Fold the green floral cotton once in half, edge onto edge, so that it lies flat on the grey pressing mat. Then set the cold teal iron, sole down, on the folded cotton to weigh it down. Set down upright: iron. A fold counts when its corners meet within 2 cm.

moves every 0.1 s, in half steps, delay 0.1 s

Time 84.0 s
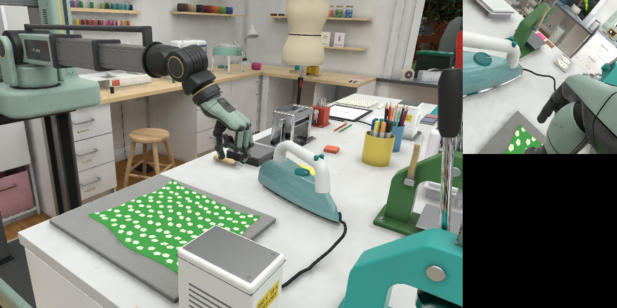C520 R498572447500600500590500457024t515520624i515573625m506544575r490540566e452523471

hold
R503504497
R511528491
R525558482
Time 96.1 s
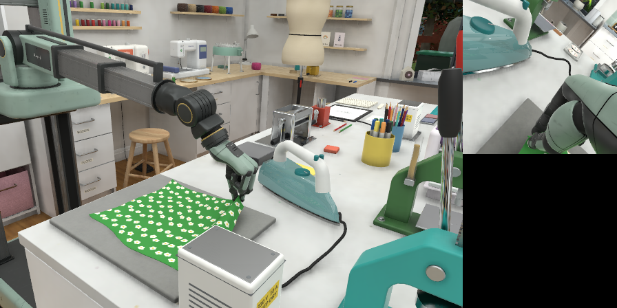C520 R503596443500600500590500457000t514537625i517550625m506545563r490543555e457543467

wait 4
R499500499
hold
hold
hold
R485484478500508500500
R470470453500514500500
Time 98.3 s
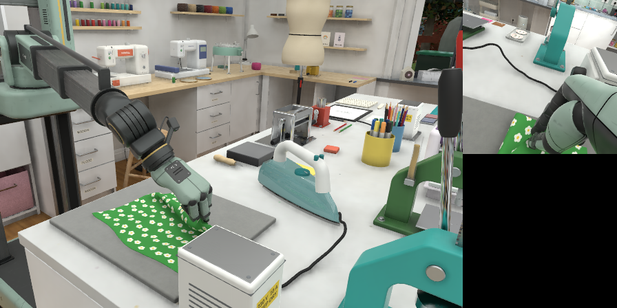C520 R483593411525594524572498431000t515536625i518550625m506545563r490543555e432545435

R467532453532514469500
R466530454527512474500
R467524453
R464522450
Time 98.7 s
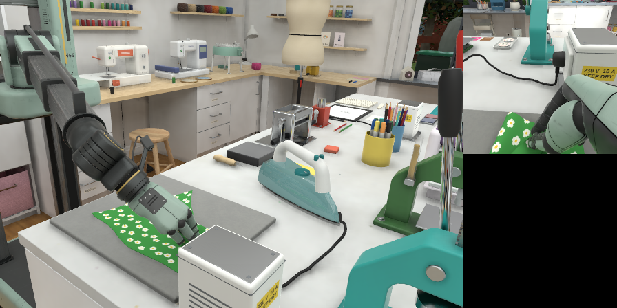C520 R479598405541584536567499426000t515536625i518550625m506545563r490543555e422555424

R467516450503502497500
R472512457
R481506471
hold
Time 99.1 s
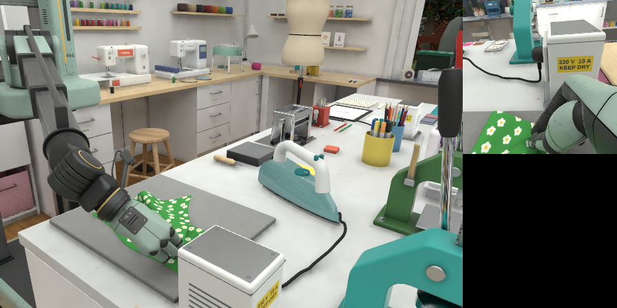C520 R473602397547579540565500424000t515536625i518549625m506545563r490543555e417560417

R497500494
hold
hold
hold
R510484515495496506500
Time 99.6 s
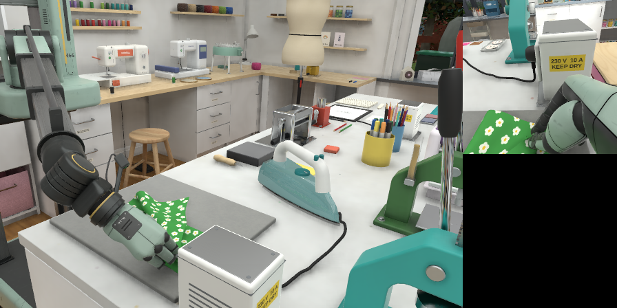C520 R472602395547579540565500424000t515536625i518549625m506545563r490543555e416560415

R519470532489494512500
R533452553479490519500
R543444565475488523500
R551444575471486528500
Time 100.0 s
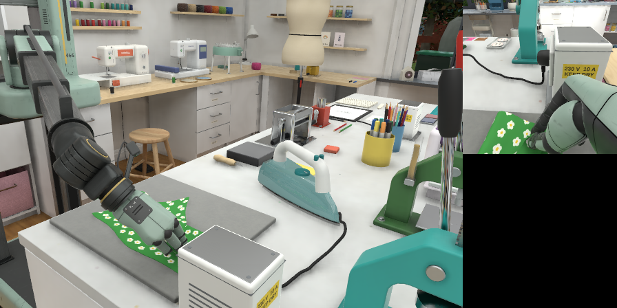C520 R475598400540584536568499426000t515536625i518549625m506545563r490543555e419555419

R553446578471486528500
R558454582471486528500
R561458584471486528500
R562466586470486529500
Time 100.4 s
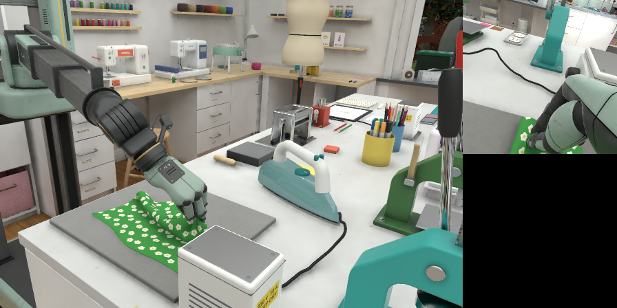C520 R483590412524594524573499432000t515536625i518550625m506545563r490543555e431543434

R561468584471486528500
R553474572475488523500
R541480558481490518500
R527488536486494512500
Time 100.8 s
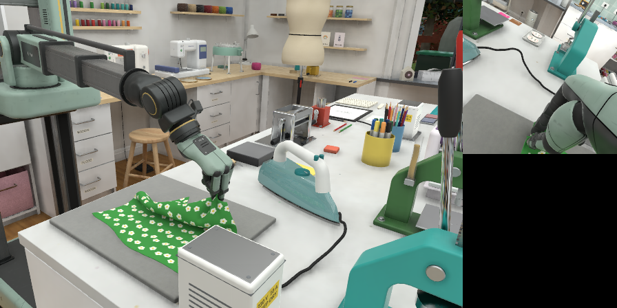C520 R491586423510599511578500437000t514537625i518549625m506545563r490543555e445535450

hold
hold
hold
R500498500
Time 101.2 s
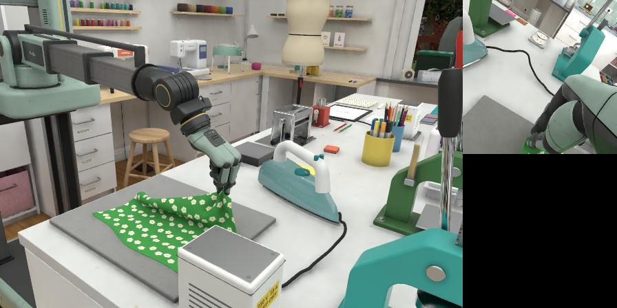C520 R494584428504600505580500439000t514537625i518549625m506545563r490543555e449533456

hold
R493500490506502497500
R482504475512506490500
R470512456521510481500
R461520442527512474500
R457530435532514469500
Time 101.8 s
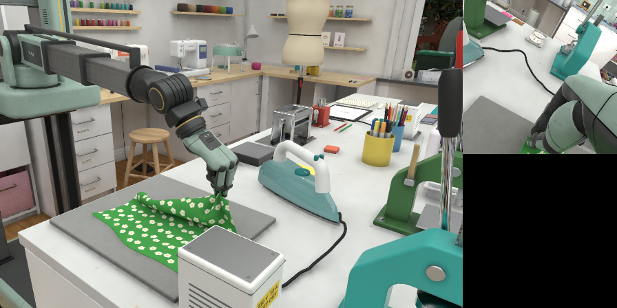C520 R493585426507599509578500438000t514537625i518549625m506545563r490543555e446534452

R458540433533516468500
R458550436533516468500
R460554438533516468500
R460554438533516468500
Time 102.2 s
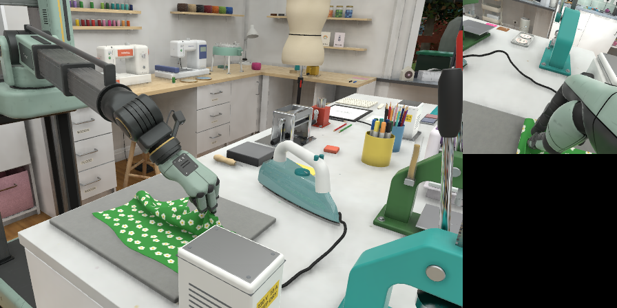C520 R486591415527593526572499431000t514537625i518549625m506545563r490543555e435543438

R463548440530516471500
R464542442525512477500
R466532443
R466526446
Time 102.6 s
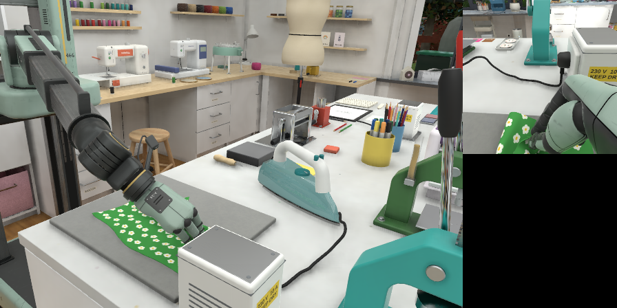C520 R481599406544581538566500425000t514537625i518549625m506545563r490543555e424556425

R472518451
R478510463
R487506476
hold
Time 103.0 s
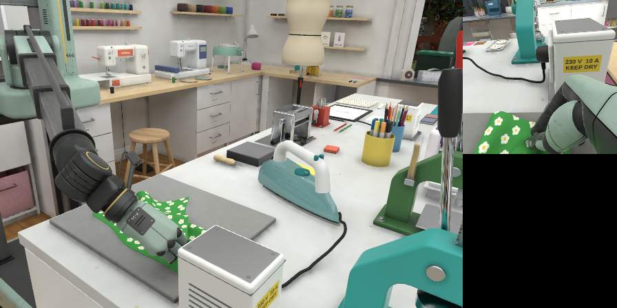C520 R476602398547579540565500424000t514537625i518549625m506545563r490543555e419560417

hold
hold
R500498500
hold
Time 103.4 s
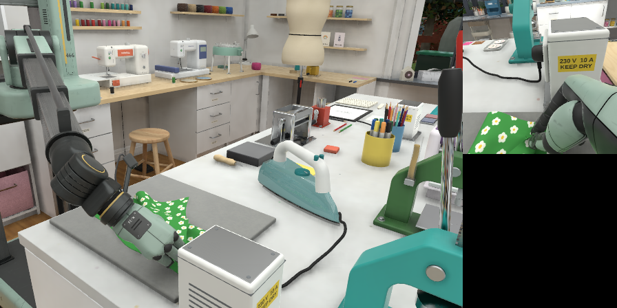C520 R475603396546579540565500424000t514537625i518549625m506545563r490543555e419561416

Ri501490496
Rt501509497i500496498m500499502r500499502
Rt501498499i498508501m500500506r500499505
Rt501492499i498517501m500497509r500498509
Rt501491499i497521501m500499508r500498508
Rm500500506r500499505
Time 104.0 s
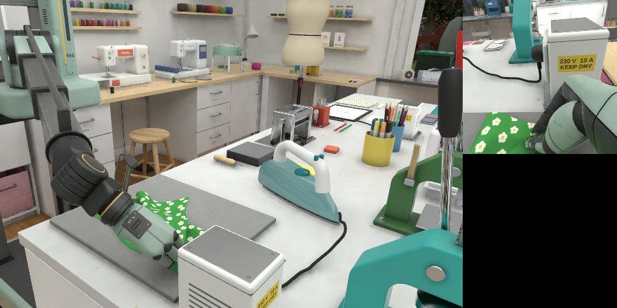C520 R475603396546579540565500424000t515534625i516554626m506544568r490542560e419560416

Rt500496500i499506499m500500502r500499503
Rt500499500i500499499m500501502r500500501
hold
hold
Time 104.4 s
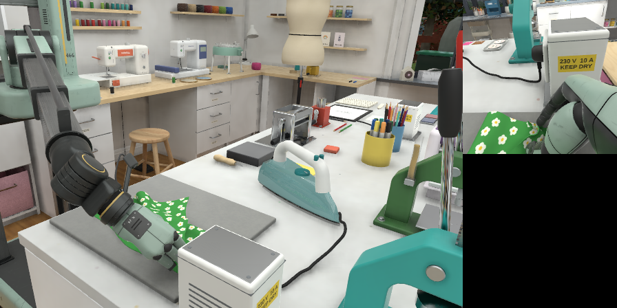C520 R475603396546579540565500424014t515527624i515567625m507543574r490540566e419560416

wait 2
R488488486t500496500i500504500
R476474472500502500500t500494500i500507500
R468456470500506503500t500494500
R467438483499512507500
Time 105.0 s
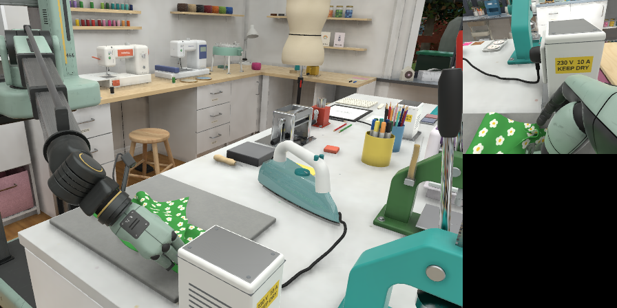C520 R474601395547579540565500424018t515524624i515570625m507544575r490540566e418559415

R471418508496520516500
R473404535494530521500
R481406561491536527500
R487420584491540530500
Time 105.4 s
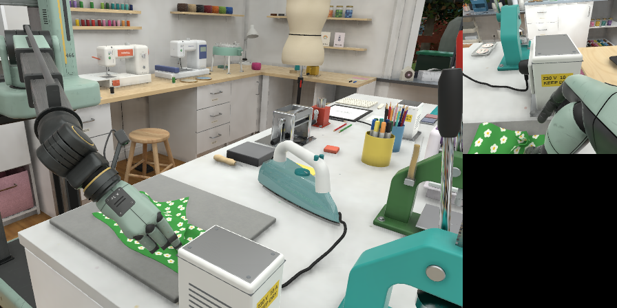C520 R469590394545582535557503418023t515521624i515574625m507544575r490540566e415547419

R496448606491540530500
R503468623491540530500
R507484633491540530500
R509490637491540530500
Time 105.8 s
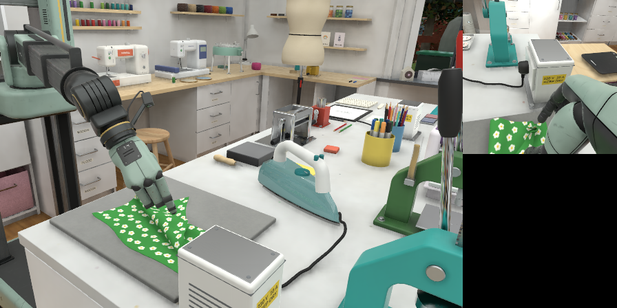C520 R467580409537590521537507407024t515520624i515574625m507544575r490540566e420533442

R510494638491540530500
R510494638491540530500
R512494640491540530500
R512494640491540530500
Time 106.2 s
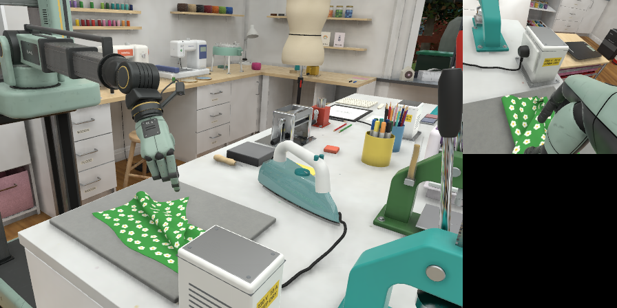C520 R468579430525596510514507401024t515520624i515574625m507544575r490540566e430529470

R512496640491540530500
R511496637491540530500
R510496624492538529500
R509498604494532524500
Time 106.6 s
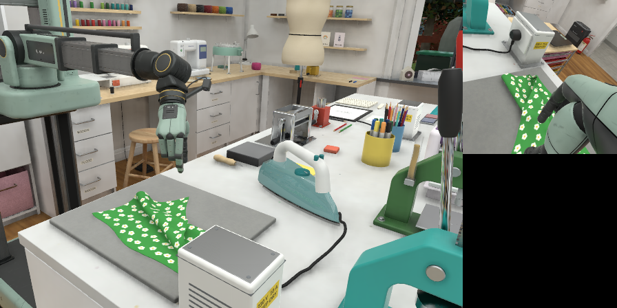C520 R469578452511599501491502400024t515520624i515574625m507544575r490540566e441528494

R506498569
R504500537499510510500
hold
hold
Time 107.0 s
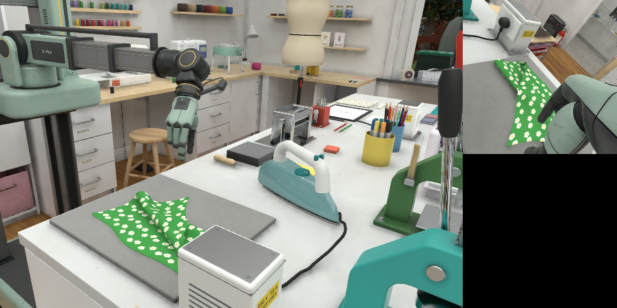C520 R469578466500600497477497403024t515520624i515574625m507544575r490540566e450528507

hold
hold
R498526482
R496554461
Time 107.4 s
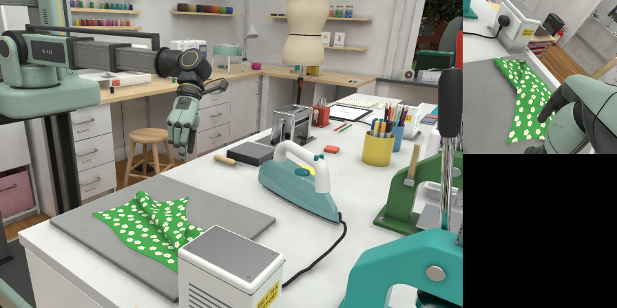C520 R469578466499600497477497403024t515520624i515574625m507544575r490540566e450528507

R495584438501502499500
R493600428
R495602438
R496594455
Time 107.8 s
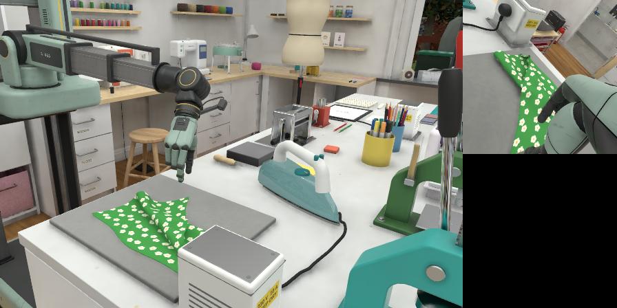C520 R469591457499600498476498403024t515520624i515574625m507544575r490540566e451537500

R496574475
R497554489
R498532496
hold
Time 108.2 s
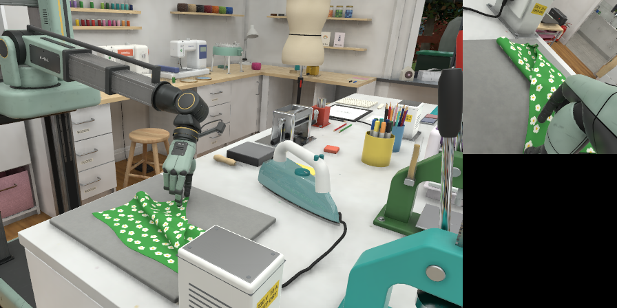C520 R468603453500600498476498403024t515520624i515574625m507544575r490540566e451549495

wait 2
R500502497t500504500i500497500
R498504496t500506500i500496500
R498504493
R497504492i500496500
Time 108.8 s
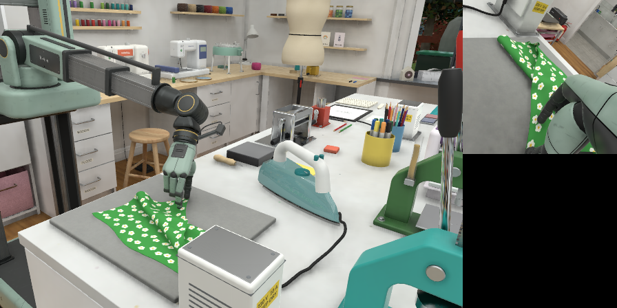C520 R468604453500600498476498403022t515521625i515572625m507544575r490540566e451550494

R497504489t501501499i500496500
R497504489i500496500
R497504489i500496500
R497504492t500501500i500496500
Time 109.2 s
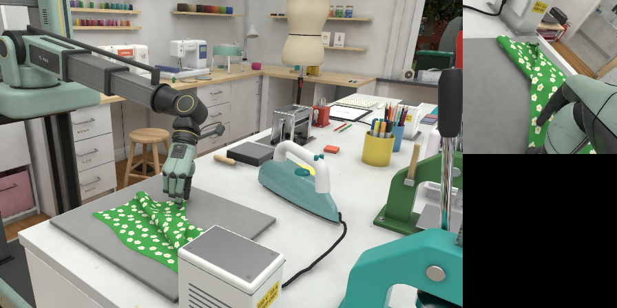C520 R468604452500600498476498403021t515520624i515567625m507544575r490540566e450550493

R497504492t500501500i500496500
R497504492i500496500
R498504490i500496500
R498504490499500501500t500502500i500496500
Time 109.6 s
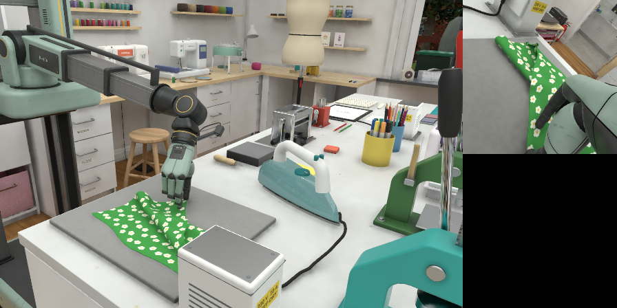C520 R468604451500600498476498403022t515517624i515563625m507544575r490540566e450550492

R498504490i500496500
R498504490i500495500
R498504490
R498504490t500504500i500495500
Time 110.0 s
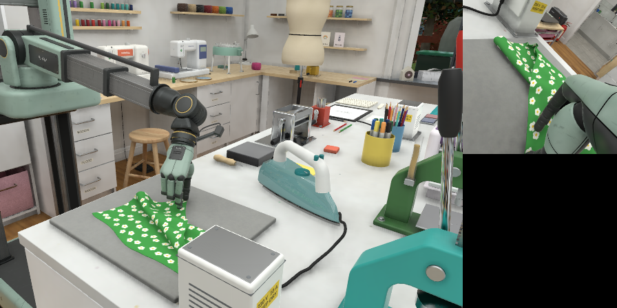C520 R467604449500600498476498403022t515514625i516558625m506544575r490540566e450550491

R498504493i501495500
Ri501495500
Ri501495499
Ri501495499
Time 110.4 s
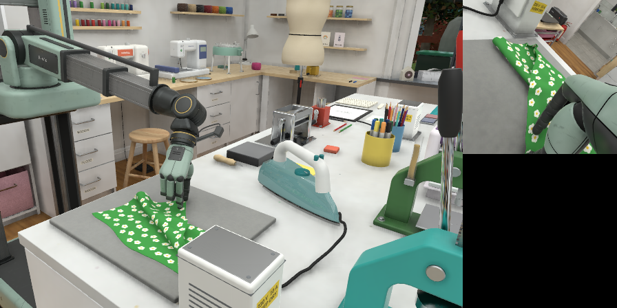C520 R467604448500600498476498403020t514513625i517553626m506544575r490540566e450550490

Rt501509499m500500499
Rt501514499i501494498m500500497r500500498
Rt501517498i501492497r500500497
Rt501506499i500498499m500499500r500500501
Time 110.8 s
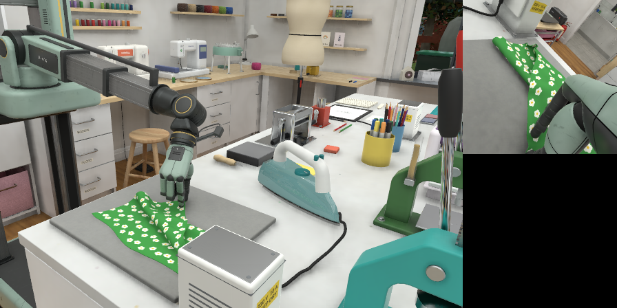C520 R467604448500600498476498403014t515517624i518546624m506544574r490540566e450550490

Rt501508499i501496498m500499500r500500499
Rt501507499i501497498m500500497r500500497
Rm500500497r500500497
Rm500500497r500500497
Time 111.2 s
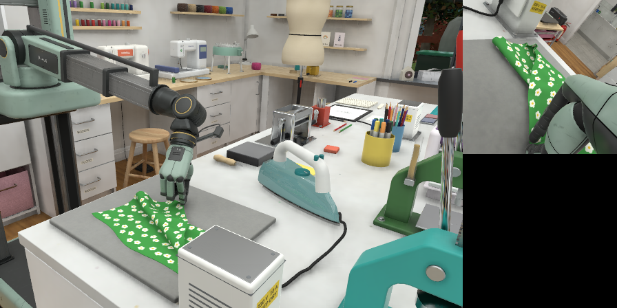C520 R467604448500600498476498403002t515524624i519539621m507543572r490540563e450551490

R499498499t501508499m500500497r500500497
R499486499m500500497
R500474497m500500497r500501497
R501462499m500500497r500501497
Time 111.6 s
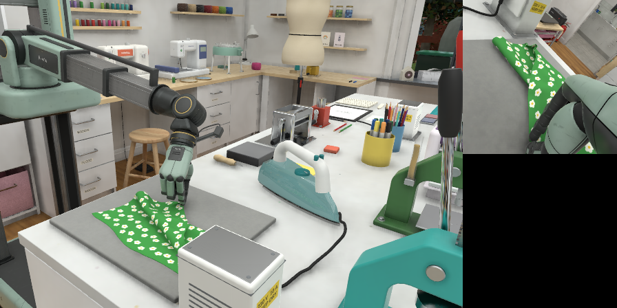C520 R467604448500600498476498403000t515527624i519541622m507544568r490540559e450550491

R500460500m500500497
R500464500r500501498
R500472500m500501498
R500482500r500502499
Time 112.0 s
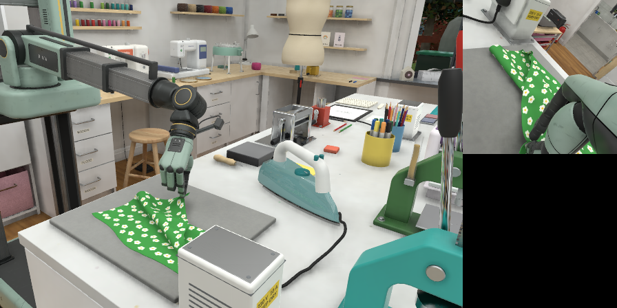C520 R467598448499600498476498403000t515527624i519542622m507544564r490541556e450545491

hold
Rm500501499
hold
hold
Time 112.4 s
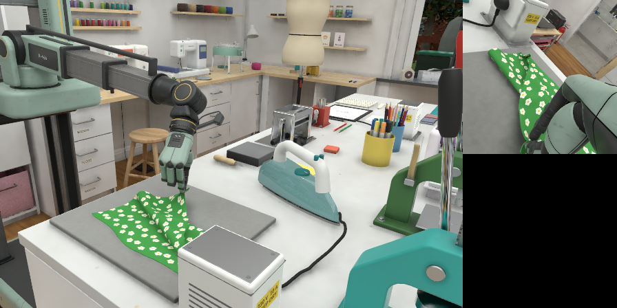C520 R467596448499600498476498403001t515528624i519542622m507545563r490543555e450543491

hold
hold
hold
hold
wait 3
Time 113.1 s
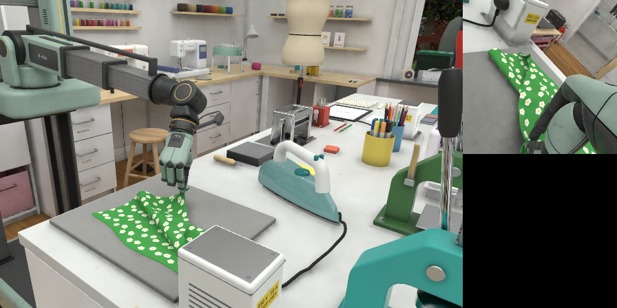C520 R467596448499600498476497403001t515528624i519542622m507545562r490543555e450543491

R497496497500492500500
R493490496500480500500
R487486493500468500500
R481482494501458501500
R480480492501454501500
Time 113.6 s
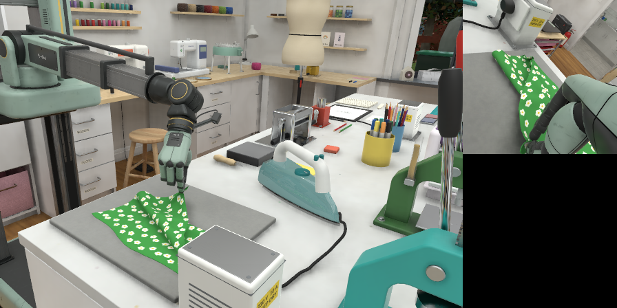C520 R466595448499600498485498401001t515528624i519542622m507545562r490543555e447542491

R480480492501452499500
R480482492501450499500
R478482491501450499500
R477482492500450500500
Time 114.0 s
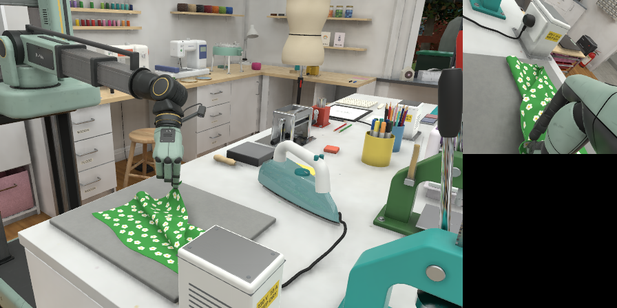C520 R463592447500600498511498401001t515527624i519542622m507545562r490543555e437540489

R476482491500450500500
R476484491500450500500
R477484489501452499500
R477486489501452499500
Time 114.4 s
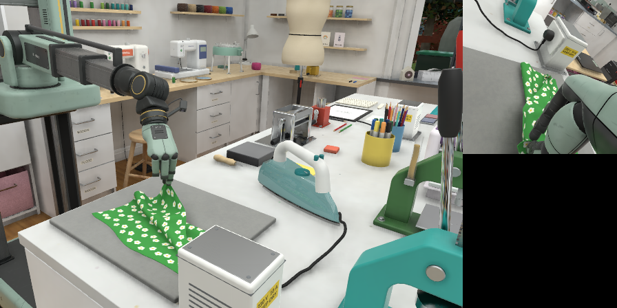C520 R459590445500600499539499408001t515527624i519542622m507545562r490543555e427537486

R476488491503452500500
R477490492501450501500
R476494491503450500500
R477498489506454497500
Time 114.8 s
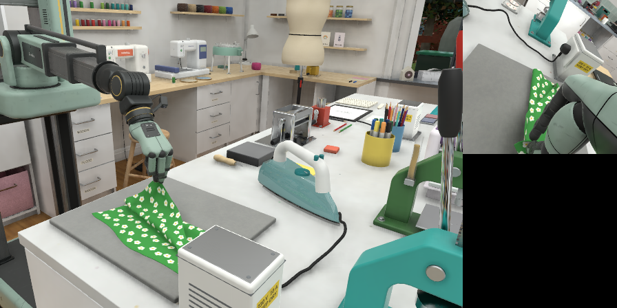C520 R456588444500600500562500422001t515527624i519542622m507545562r490543555e418535481

R474502487511460491500
R470510485521472484500
R466516484529482478500
R463526481536490473500
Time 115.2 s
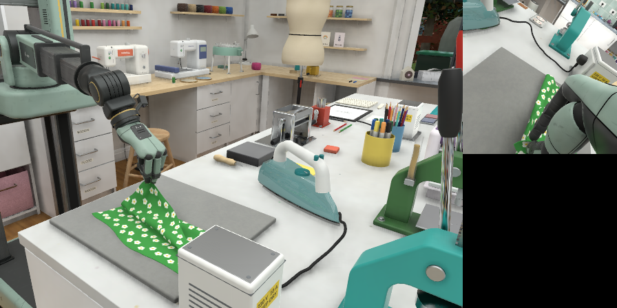C520 R452588443503600505579501438001t515528624i519542622m507545562r490543555e410536473

R464532480539494470500
R464536480541494470500
R465538481541494470500
R464538480540494472500
